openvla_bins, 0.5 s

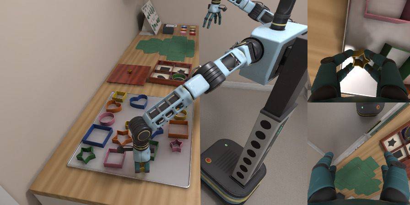R 416 -559 1374, 1 78 63, -78 40 -49, 112, tips 19 -66 131, 19 66 131, -19 66 131, -19 -66 131. L -45 263 798, 1 78 62, -4 -62 78, 22, tips 19 19 130, 19 -19 131, -19 -18 130, -19 19 130. Base. Camera 1589, 0 -78 -63

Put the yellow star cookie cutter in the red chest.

128 128 128 128 128 128 255 128 128 128 128 128 128 128 128 128 128 128 128 128 100 107 128 128 128 16 128 128 128 128 128 128 128 128 128 128 128 128 128 128 128
